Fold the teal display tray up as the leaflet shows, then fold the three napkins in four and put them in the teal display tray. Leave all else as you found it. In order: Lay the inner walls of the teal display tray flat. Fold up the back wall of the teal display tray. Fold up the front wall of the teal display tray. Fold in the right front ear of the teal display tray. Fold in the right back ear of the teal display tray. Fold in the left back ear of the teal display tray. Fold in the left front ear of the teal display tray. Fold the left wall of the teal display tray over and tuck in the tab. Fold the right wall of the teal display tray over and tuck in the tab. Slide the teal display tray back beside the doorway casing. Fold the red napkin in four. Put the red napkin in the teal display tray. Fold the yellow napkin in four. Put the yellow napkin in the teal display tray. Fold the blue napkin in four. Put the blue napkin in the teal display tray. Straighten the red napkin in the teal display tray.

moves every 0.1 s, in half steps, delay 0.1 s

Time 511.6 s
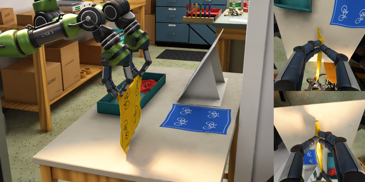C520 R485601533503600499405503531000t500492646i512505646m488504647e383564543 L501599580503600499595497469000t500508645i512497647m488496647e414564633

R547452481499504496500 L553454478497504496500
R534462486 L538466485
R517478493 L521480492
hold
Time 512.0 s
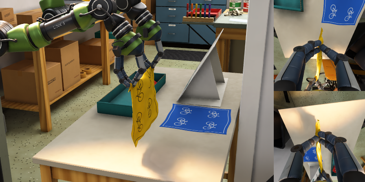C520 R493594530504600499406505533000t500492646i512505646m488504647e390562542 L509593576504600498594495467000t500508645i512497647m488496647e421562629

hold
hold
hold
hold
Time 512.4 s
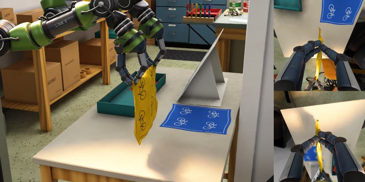C520 R494592529505600498406505533000t500492646i512505646m488504647e391561542 L510591576505600498594495467000t500508645i512497647m488496647e422561628

hold
hold
hold
hold
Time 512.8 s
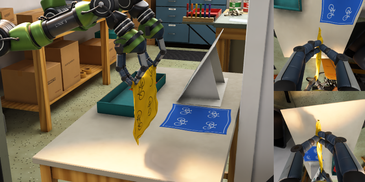C520 R494592529505600498406505533000t500492646i512505646m488504647e391561542 L511591576505600498594495467000t500508645i512497647m488496647e422561628

hold
hold
hold
hold
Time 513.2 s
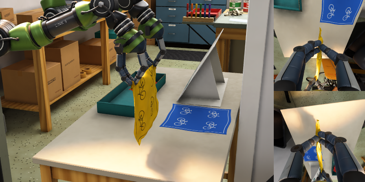C520 R494592529505600498406505533000t500492646i512505646m488504647e391561542 L510591576505600498594495467000t500508645i512497647m488496647e422561628

hold
hold
hold
hold
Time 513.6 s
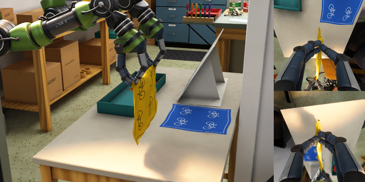C520 R494592529505600498406505533000t500492646i512505646m488504647e391561542 L510591576505600498594495467000t500508645i512497647m488496647e422561628

hold
hold
hold
hold
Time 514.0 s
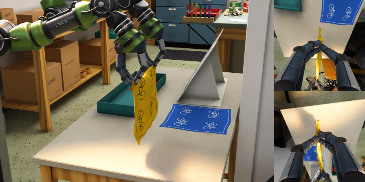C520 R494592529505600498406505533000t500492646i512505646m488504647e391561542 L510591576505600498594495467000t500508645i512497647m488496647e422561628

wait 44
R506506499 L506506499
R513516495 L514518497
R517536493 L517536495502500502500
R513552495500500502500 L513550495
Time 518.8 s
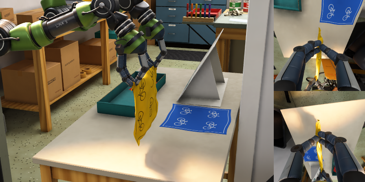C520 R495594529505600498406505533000t500492646i512505646m488504647e393561542 L512593575504600498594495467000t500508645i512497647m488496647e423561628

R488558502500500500500 L489554504500500500500
R462552513 L458550514
R439548524499500496500 L435546522497500496500
R432544529499500494500 L427542526499500494500
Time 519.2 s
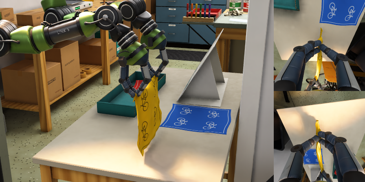C520 R493604529504600499406504533000t500492646i512505646m488504647e387563542 L510603576504600499594496467000t500508645i512497647m488496647e418563631

R430544527 L427544526499500494500
R431544525499500496500 L431544525499500496500
R433546523497500496500 L435548524497500496500
R435548524497500494500 L439550522497500496500
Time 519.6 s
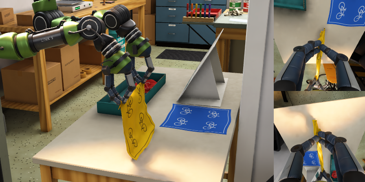C520 R483610533507600498406507533000t500492646i512505646m488504647e377566543 L499609580507600498594493467000t500508645i512497647m488496647e409566636

R437550524 L441554523499500494500
R439552520499500496500 L441558523499500494500
R442558519499500496500 L441560523
R444560518499500494500 L443562521497500496500
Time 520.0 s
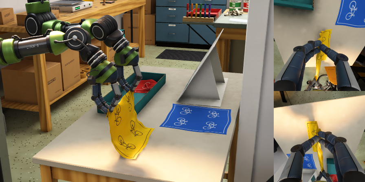C520 R472619537509600497406510533000t500492646i512505646m488504647e364568544 L489618583510599497594490467000t500508645i512497647m488496647e398568643

R445562520499500494500 L445562520497500494500
R443560521499500494500 L445564520
R443560523 L443562521
R441558523 L443562521
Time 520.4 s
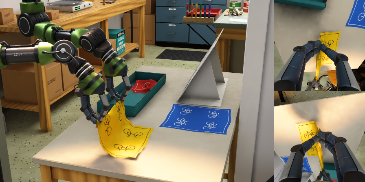C520 R463630540512599496406513533000t500492646i512505646m488504647e353569544 L480629587512599496594487467000t500508645i512497647m488496647e390569650

R443560523 L443560521
R447558520 L445556520
R456548516 L454546517
R467538510 L468536512
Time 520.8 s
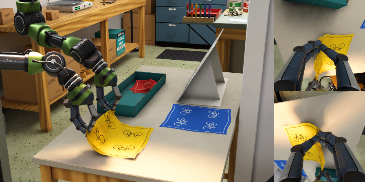C520 R453640544513599496407514533000t500492646i512505646m488504647e346568543 L470640590513599496594487467000t500508645i512497647m488496647e384568655

R483534505 L483534507
R496536501 L496534501
R509538496500500502500 L511536496
R521538492501500504500 L521538492500500502500
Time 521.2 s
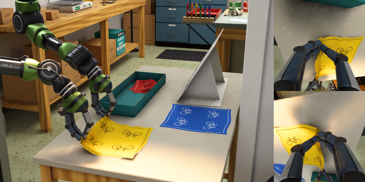C520 R450648545513599496407514533000t500492646i512505646m488504647e345568543 L466647591513599496593487467000t500508645i512497647m488496647e384568656

R524534489501500504500 L523536494501500504500
R521530490501500504500 L521530494501500506500
R513520494 L514520497
R506514497500500502500 L508512499
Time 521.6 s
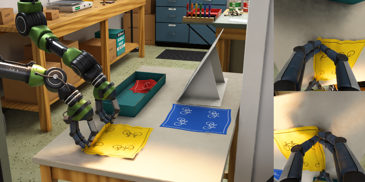C520 R454654543511599496406511533000t500492646i512505646m488504647e351569544 L470653590510599496594489467000t500508645i512497647m488496647e388568651

L500506500
hold
hold
hold
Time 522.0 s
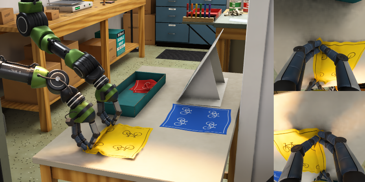C520 R454654543510599496406511533000t500492646i512505646m488504647e352568544 L471654590510599496594489467000t500509645i512497647m488496647e389568651

R507502497499500496500t500506497i500497498m500495497 L507500497499500496500t500494498i500504498m500504498
R515500495497500494500t500499499i500504500m500503499 L513498494499500492500t500501499i500496499m500497499
R508500499496500491500t500491500i500511501m500512500 L506498497498500490500t500509500i500487500m500488500
R493500503496500489500t500488500i500514501m500514500 L491498504496500491500t500512500i500485500m500486500
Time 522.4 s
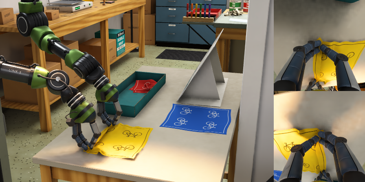C520 R456654543512599496406513533000t500492645i512506646m488505646e353569544 L472654589512599496594487467000t500509645i512495646m488495646e389569651

R473500509496500491500i500514500m500514500 L474496511496500491500m500487500
R460500514497500493500i500513501m500512500 L462496515497500493500t500505500i500490500m500490500
R454500517i500511501m500510501 L456498516i500493501m500492501
R452500517m500508501 L456498516i500494501m500496501
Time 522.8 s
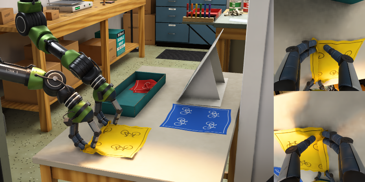C520 R453654544517598494407518533019t500481645i512517645m488517645e349568543 L469654590517598494593482467020t500520645i512483646m488482646e385568654

R454502515i500507502 L456500516m500499501
R454502515i500505502m500504501 L456502516
R456504514 L458502516m500501500
R458502514i500504502m500502502 L462502515i500499501
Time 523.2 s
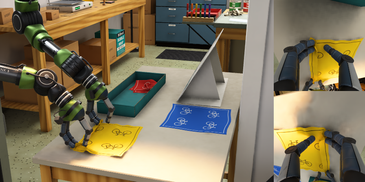C520 R445654547518598494407519532024t500480645i512521646m488522646e340567541 L461653593518598494593481467023t500520645i512479646m488480647e380567661

R465502511i500503502 L468500512
R473502509m500501502 L475500509
R483504505i500503502
Ri500503502m500501501
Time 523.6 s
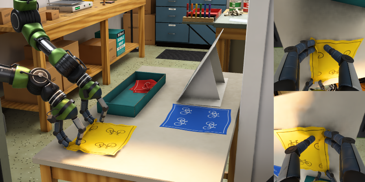C520 R440653548518598494407519533024t500480645i512521646m488521647e337567540 L456653595518598494593481467022t500520645i512480647m488481646e378566663

Ri500503502 Li500499501
hold
Rm500502501 Lm500501500
R496502501t500495500i500509501m500507501 L498500500t500505500i500494500m500496500
R496496499i500510501m500508501 L498492500i500492500m500495500
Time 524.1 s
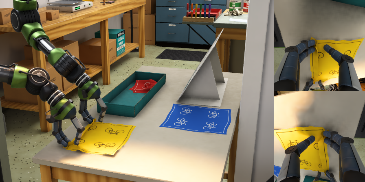C520 R440653549518598493407519532022t500480645i512519647m488519647e337567540 L456653595518598494593481467022t500520645i512481647m488481646e378566664

R498486498i500511501m500509500 L500482500i500492500
R500468498i500509501m500507500 L502468500i500494500
R506454497500500500500i500504500m500502499 L504456497i500500499
R517454495503498507500i500497499m500497499 L511454492503498506500i500502500
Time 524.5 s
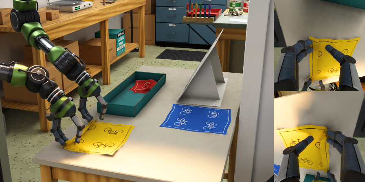C520 R440650548518598494407519533036t500475645i512529648m488528647e336567540 L456650595518598494593481468033t500525645i512473647m488476647e377566665

R529462491505496517500i500495499m500496500 L520462486505496515500i500503500
R544472486508494523500i500495499 L530472478508494523500
R550480485509492525500 L536480473509494527500
R546488485508494523500m500499500 L532486474508494523500
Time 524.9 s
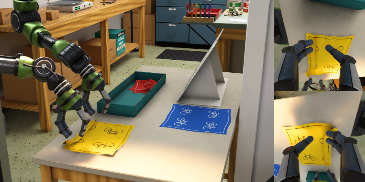C520 R444644547508600497405509531033t500475645i512525647m488525647e339567542 L459644593509600497595490469032t500525645i512476646m488476647e379567661

R533490490505494517500 L523488480506496519500
R517494493
L503494495
R498498500
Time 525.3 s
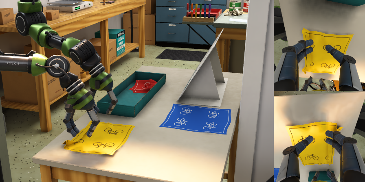C520 R450643545499600500404499528032t500475645i512524646m488524647e349568544 L463642590498600500596501471032t500525645i512476646m488476647e386568654

L498498500
hold
hold
hold
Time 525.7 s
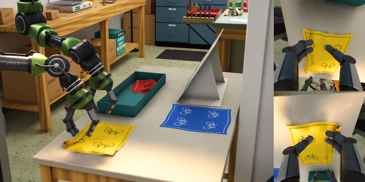C520 R450643545499600500404499528032t500475645i512524646m488524647e350568544 L463642590499600500596501471032t500525645i512476646m488476647e386568653

L500502500
hold
hold
hold
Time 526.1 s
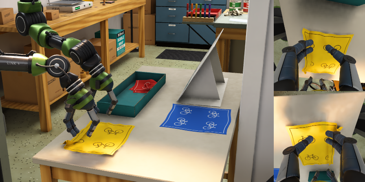C520 R450643545499600500404499528032t500475645i512524646m488524647e349568544 L463642590499600500596501471032t500525645i512476646m488476647e386568653

hold
R498506500 L500508500
R496514499 L498516500
R491528498500502500500 L496530499
R491538498 L493540497500502500500
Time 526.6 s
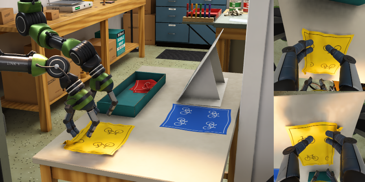C520 R450644545499600500404499528032t500475645i512524646m488524647e350568544 L463644590499600500596501471032t500525645i512476646m488476647e387568653

R491546498 L493548495
R496546499500502500500 L495548497
R496540499 L498540498
R498530500 L498530500
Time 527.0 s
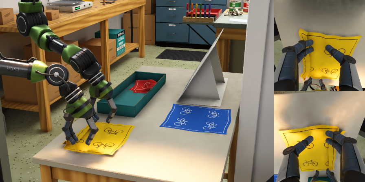C520 R449651544499600500404499529032t500475645i512524646m488524647e351568544 L463651589498600500596502471032t500525645i512476646m488476647e388568652

hold
hold
R496504501
Rt500499501
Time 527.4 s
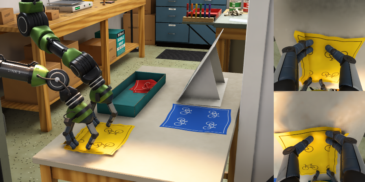C520 R449655544499600500404499530032t500475645i512524646m488524647e352568544 L463654589499600500596501471031t500525645i512476646m488476647e389568651

L498504500
Rt500503500i500497500m500496500 Lt500497500i500504500m500504500
Rt500504500i500496500m500495500 Lt500496500m500505500
Rt500504500i500496500 Li500504500
Rt500504500i500496500m500495500 Lt500496500i500504500m500505500
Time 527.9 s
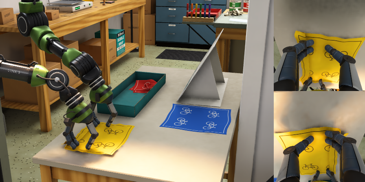C520 R449655544499600500404499530026t500478645i512522646m488521646e352569544 L463654589499600500596501471026t500522645i512479646m488479646e389568651

Rt500504500i500496500m500495500 Li500504500m500505500
Rt500504500i500496500 Lt500497500i500504500m500505500
Rt500504500i500496500m500495500 Lt500497500i500504500m500505500
Rt500504500i500496500m500496500 Lt500497501i500504500m500505500
